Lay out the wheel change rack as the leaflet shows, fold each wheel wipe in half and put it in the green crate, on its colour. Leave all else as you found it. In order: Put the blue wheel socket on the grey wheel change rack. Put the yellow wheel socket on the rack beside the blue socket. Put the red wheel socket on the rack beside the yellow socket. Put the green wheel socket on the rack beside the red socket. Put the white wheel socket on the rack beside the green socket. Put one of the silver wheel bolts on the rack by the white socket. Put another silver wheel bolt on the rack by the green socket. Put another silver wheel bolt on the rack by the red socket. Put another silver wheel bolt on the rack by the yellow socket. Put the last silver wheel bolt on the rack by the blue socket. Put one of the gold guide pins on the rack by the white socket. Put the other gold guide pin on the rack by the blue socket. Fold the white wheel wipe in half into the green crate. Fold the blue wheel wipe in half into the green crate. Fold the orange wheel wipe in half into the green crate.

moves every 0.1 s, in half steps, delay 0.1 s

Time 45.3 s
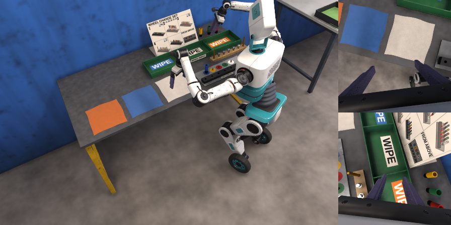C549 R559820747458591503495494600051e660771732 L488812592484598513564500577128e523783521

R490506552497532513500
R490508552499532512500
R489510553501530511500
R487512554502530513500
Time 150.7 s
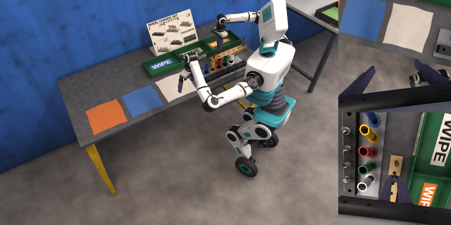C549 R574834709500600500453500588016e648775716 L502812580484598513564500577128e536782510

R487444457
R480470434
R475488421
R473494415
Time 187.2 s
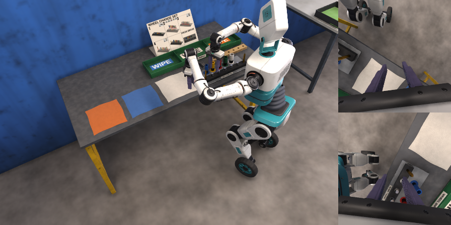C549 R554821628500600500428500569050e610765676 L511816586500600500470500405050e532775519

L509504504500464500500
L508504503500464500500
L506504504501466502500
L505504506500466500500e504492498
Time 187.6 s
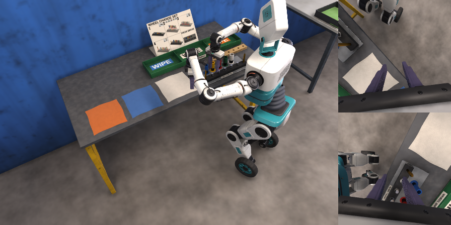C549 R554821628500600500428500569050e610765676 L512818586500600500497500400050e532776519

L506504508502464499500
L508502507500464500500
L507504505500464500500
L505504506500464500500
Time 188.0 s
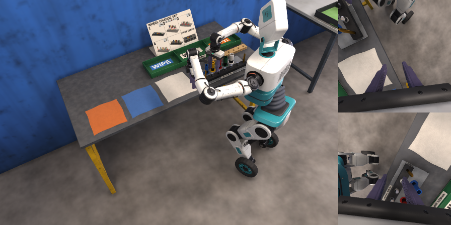C549 R554821628500600500428500569050e610765676 L514818588500600500525500403050e532774519

L507504505500464500500
L507504505500466500500
L507504505500466500500
L506504504500466500500
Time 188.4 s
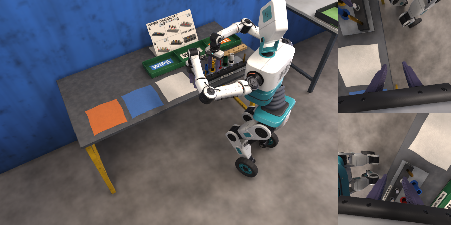C549 R554821628500600500428500569050e610765676 L515819589500600500550500414050e532774519

L506504504500468500500
L506504504500472500500
L506502504500480500500
L504502503500486500500
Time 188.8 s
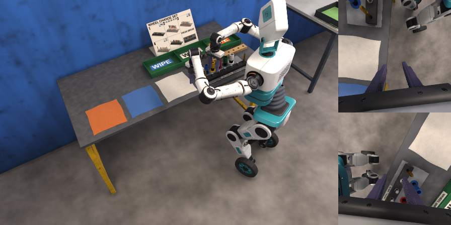C549 R554821628500600500428500569050e610765676 L517820590499600500569500428050e532774520

hold
hold
hold
B500500502
B500500508
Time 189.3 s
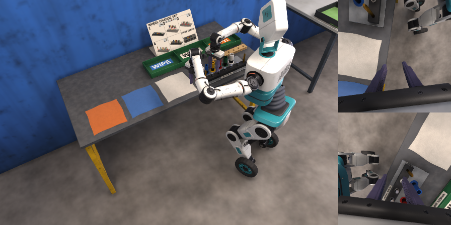C549 R554821628500600500428500569050e610765676 L517820590499600500572500431050e532774520

B500500516
B500500525
L499500498502498499500 B500500534
R499500498 B500500542
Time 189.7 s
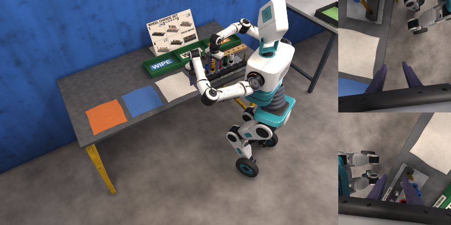C549 R552821624500600500425500566050e606765674 L517820584499600500575500434050e535774515

L499500498500500500500 B500500549
B500500555
B500500561
L502500499 B500500567
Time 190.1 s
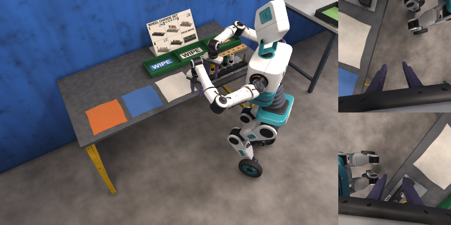C549 R548821609500600500416500554050e595765667 L520820565500600500584500446050e548774498

B500500571
B500500575
B500500577
R501500497 B500500579
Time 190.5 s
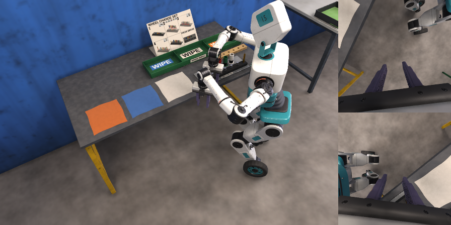C549 R547821587500600500406500534050e579765654 L529820538500600500594500466050e571774479

B500500580
B500500580
B500500579
B500500576
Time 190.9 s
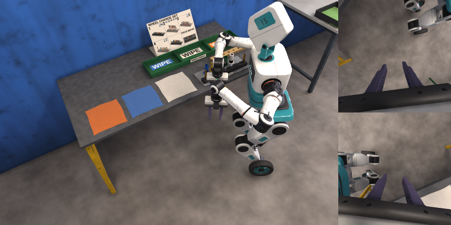C549 R551821562500600500400500510050e566765635 L546820510500600500600500490050e601774464

B500500573
B500500570
B500500565
B500500559
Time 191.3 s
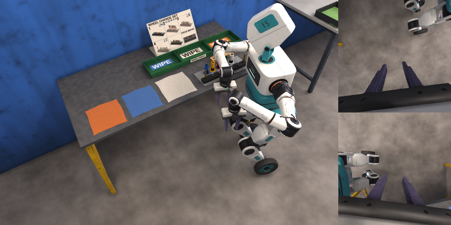C549 R561821541500600500401500487050e559765615 L567820489499600500599501513050e632774457

R499500503 B500500553
B500500546
B500500538
B500500531
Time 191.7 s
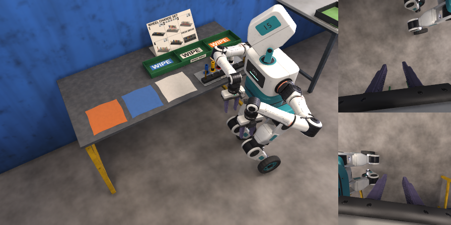C549 R570821528500600500404500471050e556765601 L586820477499600500596501529050e655774456

L498500501 B500500523
R498500501 B500500514
L498500501 B501500505
B508500500
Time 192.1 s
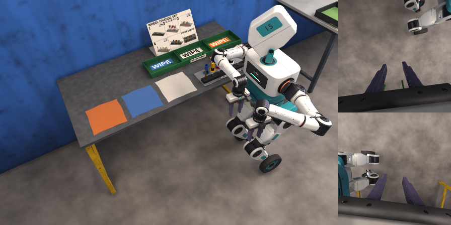C549 R575821522500600500407500464050e555765594 L594820473500600500593500536050e665774457

B520500499
B535500500
R496502497502500499500 B547500500
B554500500
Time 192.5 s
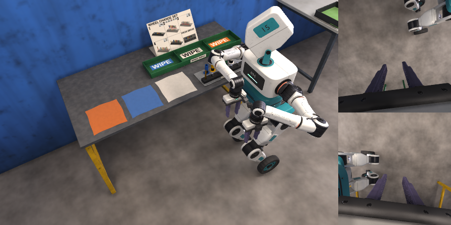C549 R568821519499600500407499464050e548765591 L587820470499600500593501536050e657774453

L497500499 B558500500
B558500500
B554500500
B546500500
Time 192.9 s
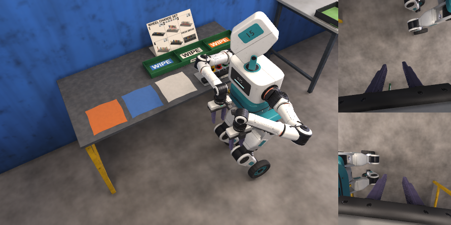C549 R545821508500600501407500464050e525765579 L564820459500600500593500536050e634774443

B534500500
B521500500
B508500499
B500500495
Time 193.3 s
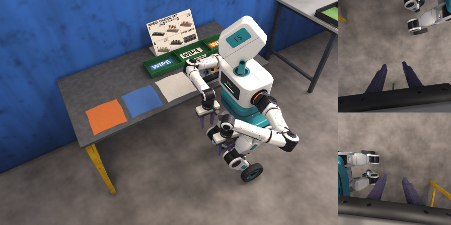C549 R530822501500600501407500464050e511765573 L549820452500600500593500536050e619774436

B499500489
B501500482
B503500475
R496500502 L498500501 B505500468
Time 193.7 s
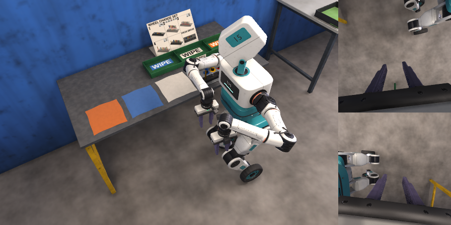C549 R528821504500600501406500466050e511765575 L545820454500600500594500533050e615774435

B505500461
B505500455
B506500449
B506500443
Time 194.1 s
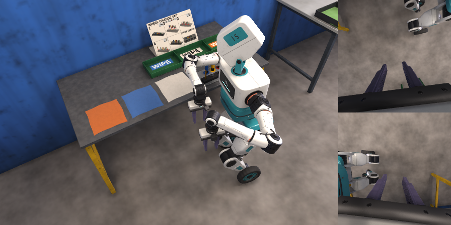C549 R518821512500600501402500478050e510765586 L530820461500600500598500522050e597774434

L498500501 B507499438
R501500502 B507499434
L498500501 B507499430
B508500427
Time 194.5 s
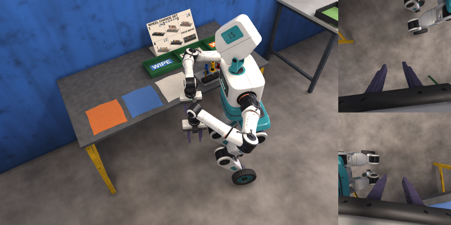C549 R506821528500600501400500497050e511765602 L507820476500600500600500503050e568774437

B508500424
L500500500500502500500 B508499421
L501500502 B509499419
B509500419
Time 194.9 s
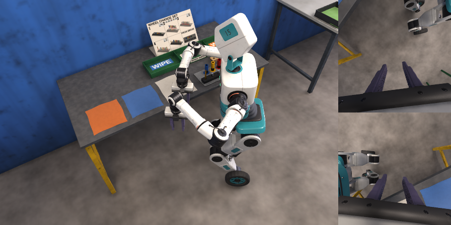C549 R495821551500600501402500520050e518765621 L484820499500600500598500479050e534774448

R498500501500502500500 B509500419
R500500500 B508499419
B508499419
B508499420
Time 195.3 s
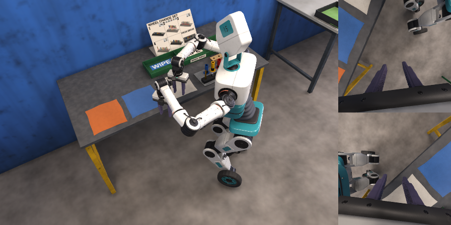C549 R490821577500600500411500545050e529765640 L466820530500600500589500455050e501774467

B508499423
B508500426
B508500430
B507500434
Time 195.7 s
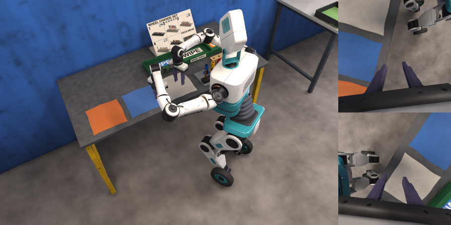C549 R491821603500600500424500565050e545765654 L457820563500600500576500435050e476774494

B507499438
B506499442
B505500448
R499500498 L499500498 B505500454
